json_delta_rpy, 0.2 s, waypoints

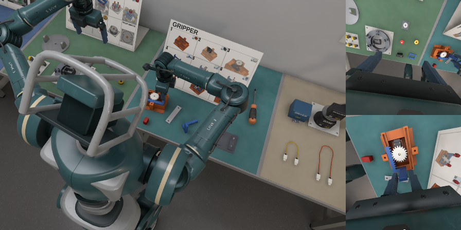R 429 -28 92, 0 -1 -100, 99 15 0, 30. L 444 302 282, -1 0 -100, 1 -100 0, 110. Base. Camera -153 -279 1040, 46 16 -87, 40 -92 4

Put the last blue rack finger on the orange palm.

{"right": {"position": {"x": -3.5, "y": -5.3, "z": 26.0}, "rotation": {"roll": 0.0, "pitch": 0.0, "yaw": -2.0}}, "left": {"position": {"x": -0.1, "y": 0.0, "z": 0.0}}}
